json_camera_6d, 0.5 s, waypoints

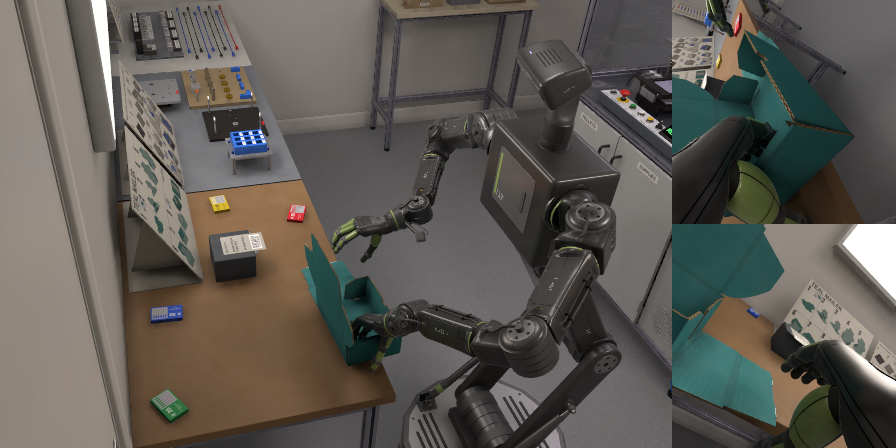R 41 80 1951, -54 74 39, -80 -33 -49, 79, tips 15 0 125, 21 94 126, 4 94 125, -13 94 122, -27 95 107. L 72 305 1698, -38 83 41, 34 54 -77, 81, tips 15 1 125, 21 -95 126, 4 -94 125, -12 -94 122, -27 -95 107. Base. Camera 1278, 4 -80 -60
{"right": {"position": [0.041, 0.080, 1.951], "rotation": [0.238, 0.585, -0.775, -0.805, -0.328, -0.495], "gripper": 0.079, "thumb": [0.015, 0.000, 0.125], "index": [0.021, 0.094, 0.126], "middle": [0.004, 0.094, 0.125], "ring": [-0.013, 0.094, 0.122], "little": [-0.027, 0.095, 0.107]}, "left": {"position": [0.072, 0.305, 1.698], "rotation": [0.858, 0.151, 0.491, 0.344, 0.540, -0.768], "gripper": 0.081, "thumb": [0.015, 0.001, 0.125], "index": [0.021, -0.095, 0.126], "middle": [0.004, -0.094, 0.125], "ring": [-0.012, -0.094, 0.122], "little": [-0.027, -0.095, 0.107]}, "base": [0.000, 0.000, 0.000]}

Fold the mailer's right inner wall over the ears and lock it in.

{"right": {"position": [0.030, 0.121, 1.938], "rotation": [0.254, 0.583, -0.772, -0.600, -0.531, -0.598], "gripper": 0.085, "thumb": [0.015, -0.003, 0.125], "index": [0.021, 0.097, 0.126], "middle": [0.004, 0.097, 0.125], "ring": [-0.013, 0.098, 0.122], "little": [-0.027, 0.097, 0.106]}, "left": {"position": [0.077, 0.323, 1.700], "rotation": [0.868, 0.150, 0.473, 0.348, 0.495, -0.796], "gripper": 0.067, "thumb": [0.015, 0.001, 0.125], "index": [0.024, -0.077, 0.126], "middle": [0.004, -0.095, 0.125], "ring": [-0.012, -0.095, 0.122], "little": [-0.027, -0.095, 0.107]}, "base": [0.000, 0.000, 0.001]}
